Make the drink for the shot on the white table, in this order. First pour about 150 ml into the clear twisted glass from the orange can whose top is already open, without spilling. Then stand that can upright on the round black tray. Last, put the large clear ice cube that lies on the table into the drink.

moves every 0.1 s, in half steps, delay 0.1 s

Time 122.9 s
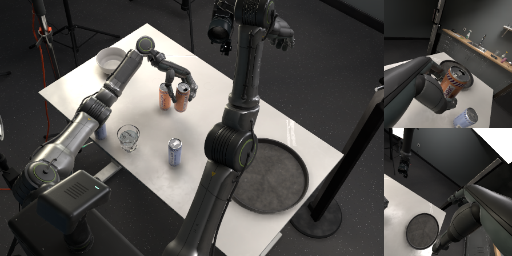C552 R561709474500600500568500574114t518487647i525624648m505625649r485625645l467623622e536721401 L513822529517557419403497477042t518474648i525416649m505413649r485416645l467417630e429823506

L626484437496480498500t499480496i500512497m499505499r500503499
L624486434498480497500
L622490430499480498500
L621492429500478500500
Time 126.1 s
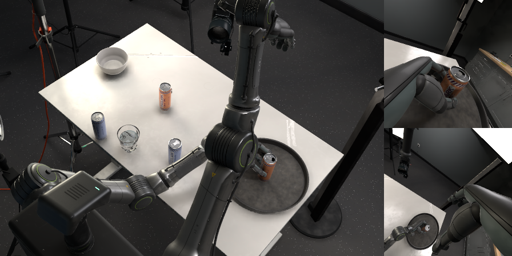C552 R561709473500600500568500574114t518487647i525624648m505625649r485625645l467623622e536721401 L596865479568551448439500421042t518475648i525417649m504413649r485416644l467417630e470860446

hold
L497500499499500498500t500490499i500506499m500502500r500501500
Lt499500500i500501500m500501500r500499500
Lt500501500i500499500m500499500l500499500
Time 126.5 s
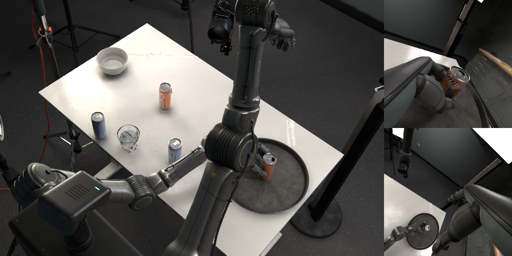C552 R561709473500600500568500574114t518487647i525624648m505625649r485625645l467623622e536721401 L596865479568551448439500421042t518475648i525417649m504413649r485416644l467417630e470860446

Lr500499500
Li500499500m500499500r500499500l500498500
Lt500500499i500499500m500498500r500498500l500498500
Lt500504500i500494500m500495500r500495500l500494500
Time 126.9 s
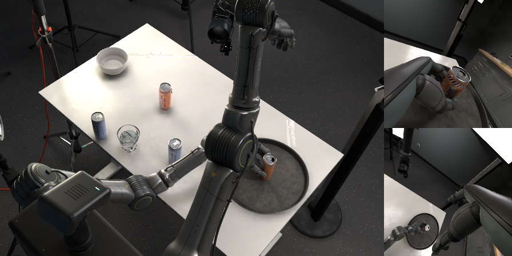C552 R561709473500600500568500574114t518487647i525624648m505625649r485625645l467623622e536721401 L596865479569550447439500421046t518478648i525415649m504412649r485415644l467416630e470861446

Lt499508500i500490500m500492500r500491500l500489500
Lt500510500i500489500m501490500r500489500l500485500
Lt500506500i500492500m501494500r500492500l501489500
hold
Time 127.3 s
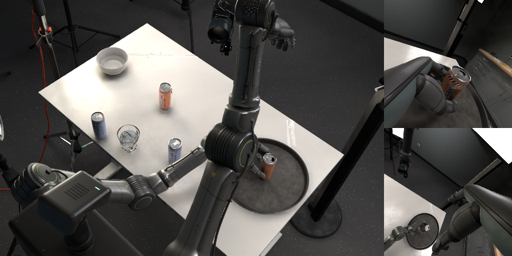C552 R561709473500600500568500574114t518487647i525624648m505625649r485625645l467623622e536721401 L596865479569550447439500421063t518485648i526405649m504403649r485405645l467404630e470861446

Lm500501500
L494494502t500501500i499498500m500499500r500498500l500498500
L487488506t500505500i499495500m500495500r500494500l500496500
L476476514t500508500i500492500m500492500r500491500l500493499
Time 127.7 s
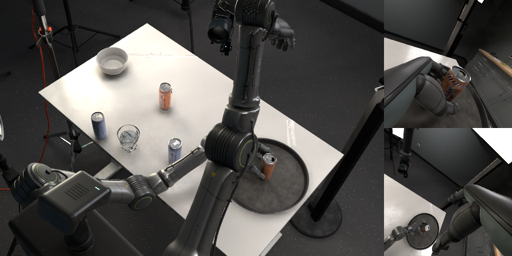C552 R561709473500600500568500574114t518487647i525624648m505625649r485625645l467623622e536721401 L596865479569550447439500421069t518488648i525401649m505401649r485401644l467398630e470861446

L467462522
L458448528r500497500l500497499
L457436529
L460428527
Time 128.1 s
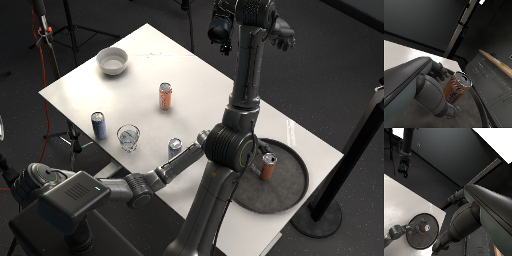C552 R561709473500600500568500574114t518487647i525624648m505625649r485625645l467623622e536721401 L591860483569550448439500421084t518495648i525393649m505393649r485392645l467391629e467861449

L465424523
L472428519
L478436514
L484448508
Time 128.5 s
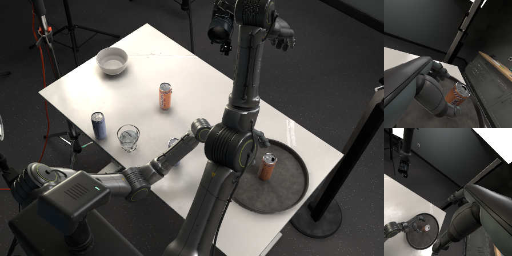C552 R561709473500600500568500574114t518487647i525624648m505625649r485625645l467623622e536721401 L585848487569550448439500420085t518496648i525393649m505393649r485392645l467391629e465860454

L489460505
L492474503
hold
hold
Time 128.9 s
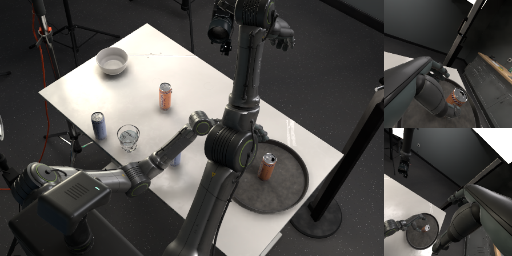C552 R561709474500600500568500574114t518487647i525624648m505625649r485625645l467623622e536721401 L583841489569550447439500421085t518496648i525393649m505393649r485392645l467391629e465858458

L498496497
hold
hold
hold
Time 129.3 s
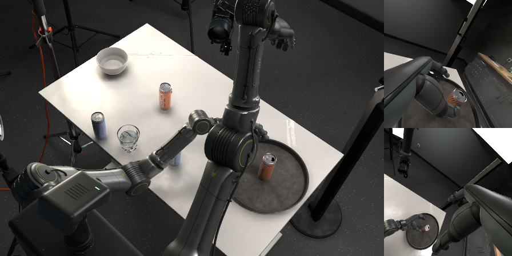C552 R561709474500600500568500574114t518487647i525624648m505625649r485625645l467623622e536721401 L583840489569550447439500421085t518496648i525393649m505393649r485392645l467391629e465857458

Lt500502500i499497500m500506499r500501500
Lt500507500i497491500m500527489r500520496l501509502
Lt500513500i495487500m501549464r501550475l505540498
Lt500513499i494488499m502544447r503552451l508560473
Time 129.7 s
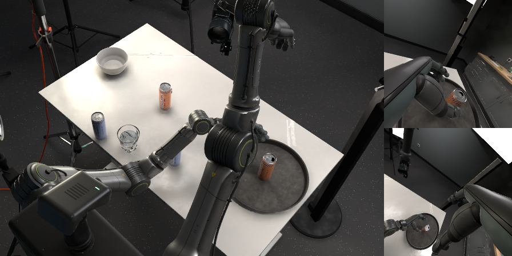C552 R561709474500600500568500574114t518487647i525624648m505625649r485625645l467623622e536721401 L583840489569550447439500421084t518499648i524389649m505405646r485399644l468394630e465857458

Lt500509498i496493498m502522456r503532443l505546446
Lt500504499m501505478r502510463l502517449
Lm501501493
Lm500500498r500500497l500498493
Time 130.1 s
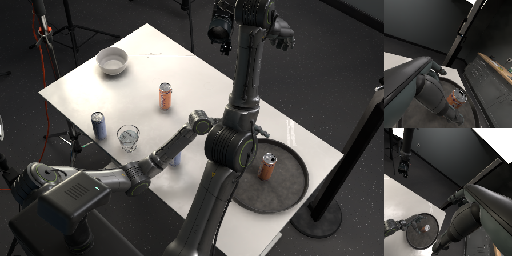C552 R561709473500600500568500574114t518487647i525624648m505625649r485625645l467623622e536721401 L583840489569550447439500421081t518512647i518379649m507448591r488452583l474455581e465857458

Lr500500499l501499497
hold
L499494498501500502500t500499500i500502500l501500498
L491482504505500504500t500495501i500506500
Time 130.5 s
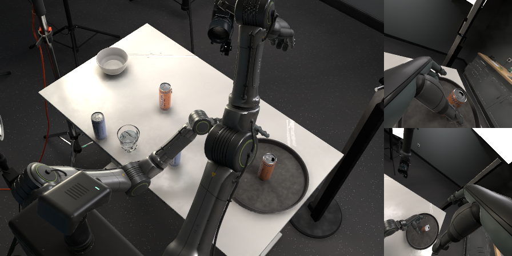C552 R561709474500600500568500574114t518487647i525624648m505625649r485625645l467623622e536721401 L583840489569550447439500421081t518513647i518379649m507448589r488453579l475453572e465857458

L481466511510502508500t500492501i500507500
L465446526518504517500t500490501i500508499
L452432544524506525500t500490500i500509499
L445424568529508529500t500490500i500510500
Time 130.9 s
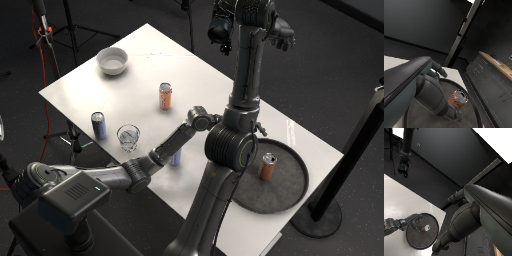C552 R561709473500600500568500574114t518487647i525624648m505625649r485625645l467623622e536721401 L580837491566555449438501421068t518504648i518389649m507448589r488453579l475453571e465855461

L440430591528510532500t500490500i500505500
L439444606527512530500t500490500i500506500
L434458614525514527500t500499500i500503500
L427472614523514523500t500494500i500510500m500500498r500499498l500500498
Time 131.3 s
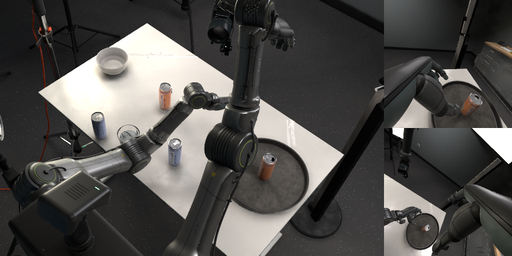C552 R561709473500600500568500574114t518487647i525624648m505625649r485625645l467623622e536721401 L570826505553573457434503425050t518491648i518399649m507448589r488453579l475453571e464841476

L420482611521512520500t500499500i500502500m500500499r500499500l500500499
L414490606520510515500t500497500
L412496602519510514500t500498500m500500501r500500501l500500501
L408500600518510512500
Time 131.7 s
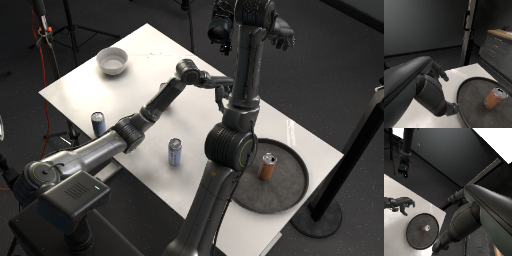C552 R561709474500600500568500574114t518487647i525624648m505625649r485625645l467623622e536721401 L557823524540584463428504430044t518488648i518404649m507448588r488452579l475453570e457830490

L408502600517512510500t500499500
L407504598517510510500
L406506597517510510500
L404506593518510509500
